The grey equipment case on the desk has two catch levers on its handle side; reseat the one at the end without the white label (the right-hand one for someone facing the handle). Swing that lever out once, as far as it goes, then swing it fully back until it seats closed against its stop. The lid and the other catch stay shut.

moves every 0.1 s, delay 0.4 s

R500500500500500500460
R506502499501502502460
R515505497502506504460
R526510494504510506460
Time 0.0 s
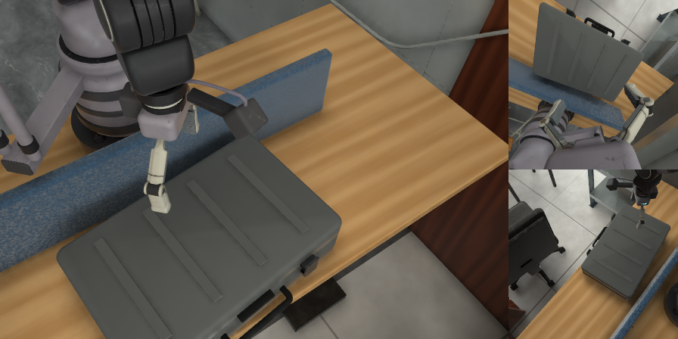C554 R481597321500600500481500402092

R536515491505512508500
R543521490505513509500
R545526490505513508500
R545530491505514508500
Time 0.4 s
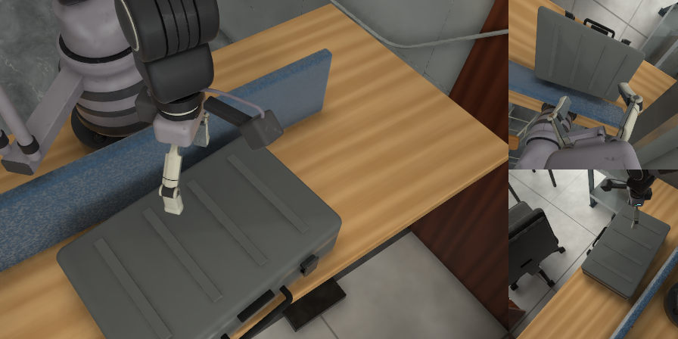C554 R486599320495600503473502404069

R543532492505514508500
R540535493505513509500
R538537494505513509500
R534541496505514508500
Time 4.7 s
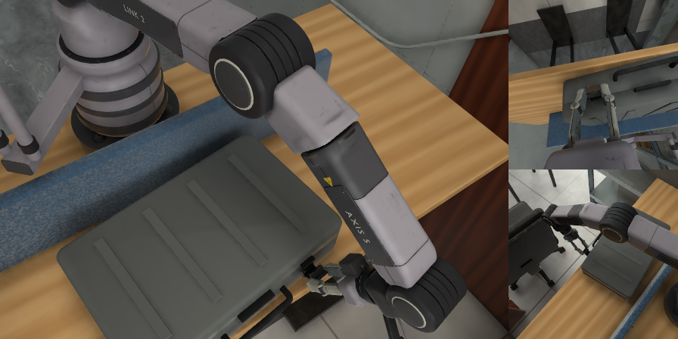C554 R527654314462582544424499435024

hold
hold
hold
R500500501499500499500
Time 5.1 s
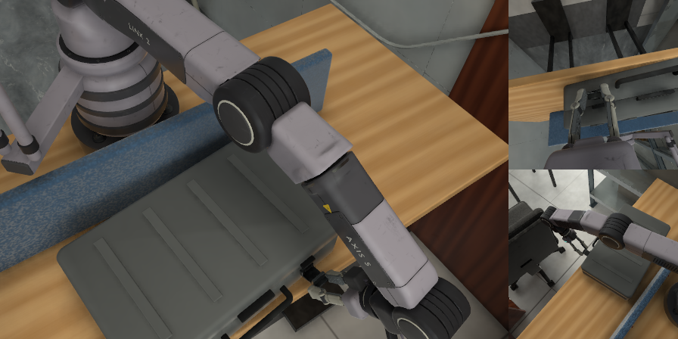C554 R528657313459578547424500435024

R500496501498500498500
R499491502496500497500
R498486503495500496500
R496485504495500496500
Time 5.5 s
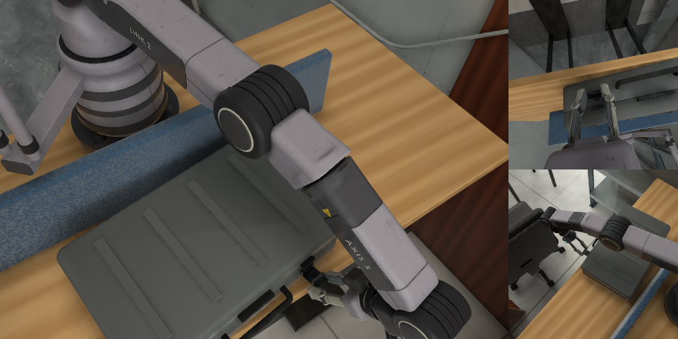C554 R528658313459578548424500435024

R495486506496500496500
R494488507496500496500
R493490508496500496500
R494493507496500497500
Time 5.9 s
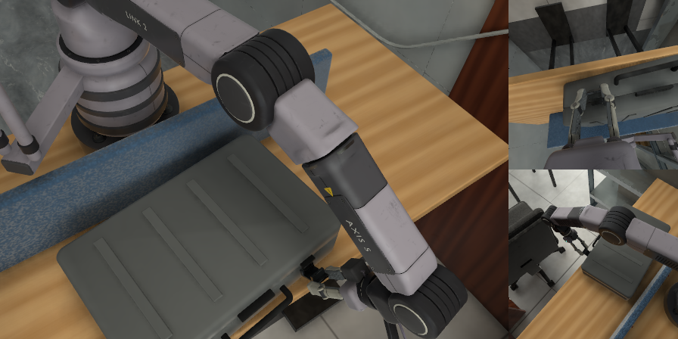C554 R527653315463583542424500435024

R495496506497500498500
R497498504
R498499502
R499499501500500500500
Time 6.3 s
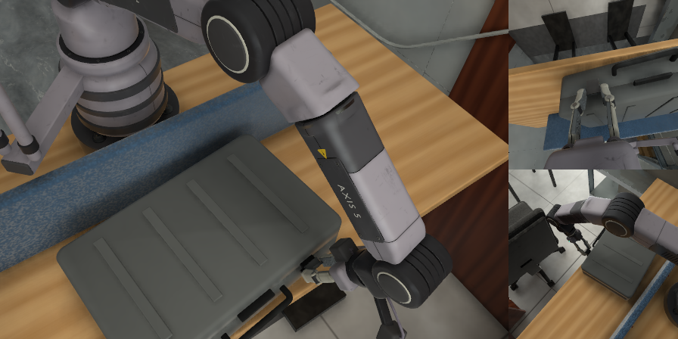C554 R524650318468587537424500435024

hold
R499499500
hold
hold
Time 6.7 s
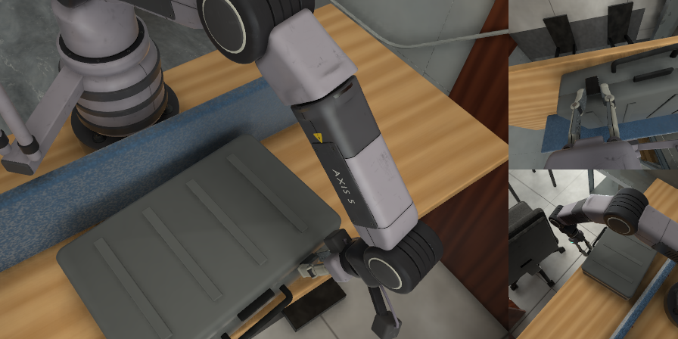C554 R524649319469588536424500435024

R499499500500500500521
hold
hold
hold
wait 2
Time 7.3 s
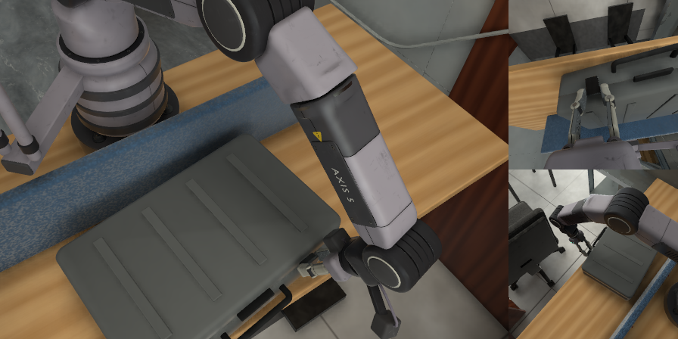C554 R523649319469588535424500435026

R502496498500500500540
R504488495500500500540
R507477493500500500540
R508467491500500500540
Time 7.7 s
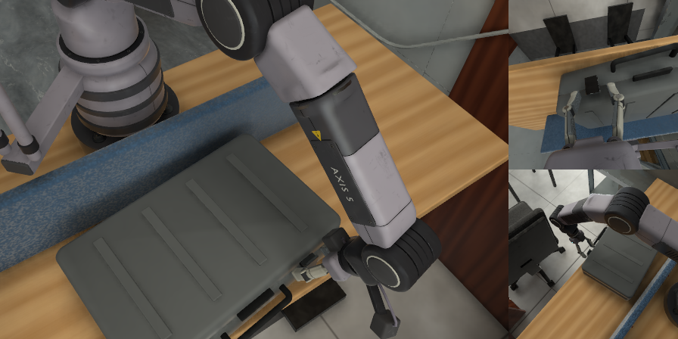C554 R523649319469588536424500435045

R508463491500500500536
R505465494
R503473497
R501482498
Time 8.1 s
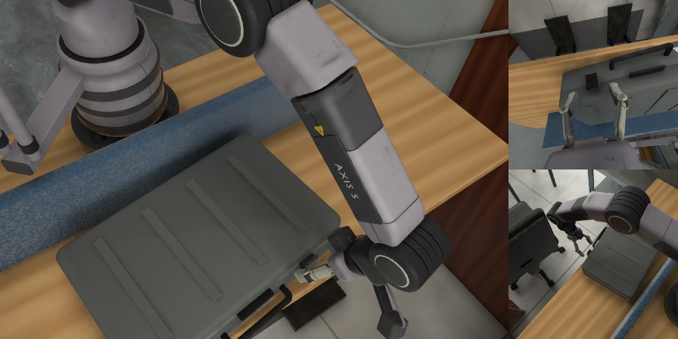C554 R525643317469588536424500435060

R500491500
R500496500
hold
hold
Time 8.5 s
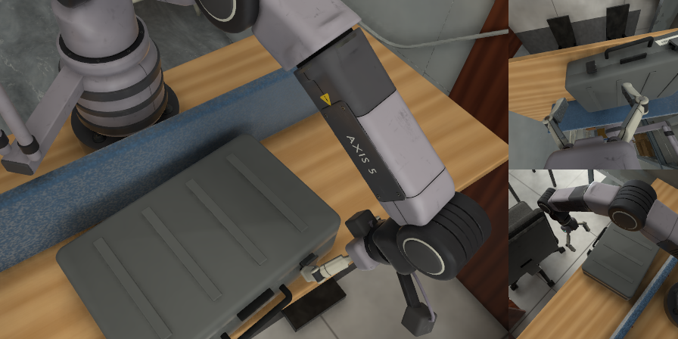C554 R527630314469588536424500435092

hold
hold
hold
hold
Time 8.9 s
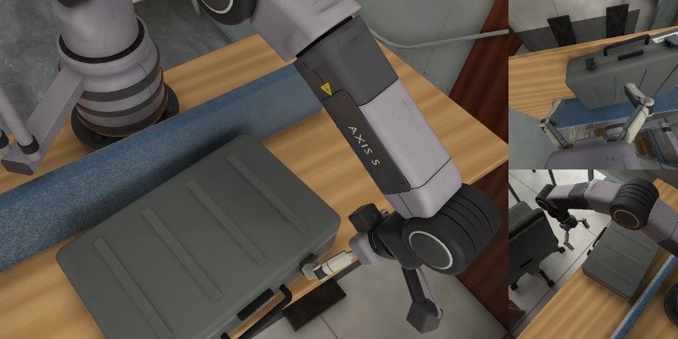C554 R527628314469588536424500435092

hold
hold
hold
hold
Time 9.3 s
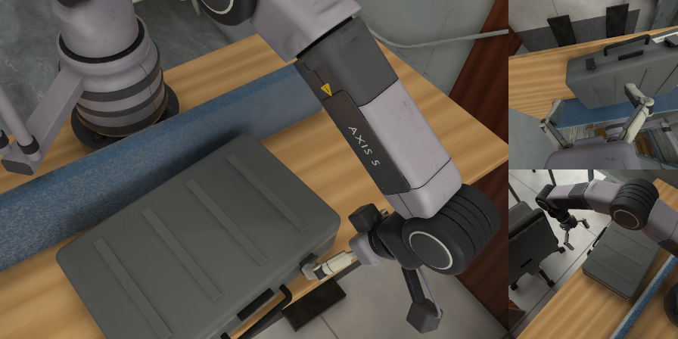C554 R527628314469588536424500435092

hold
hold
hold
hold
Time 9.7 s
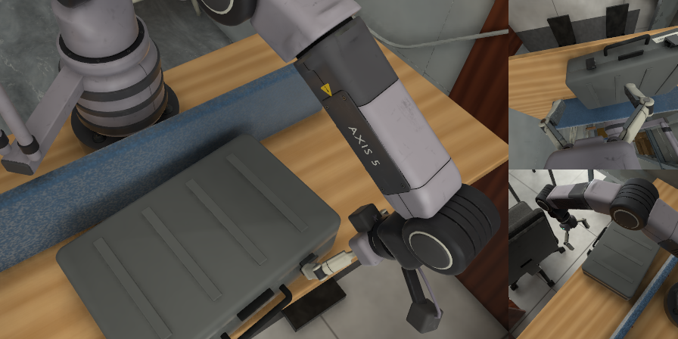C554 R527628314469588536424500435092

done
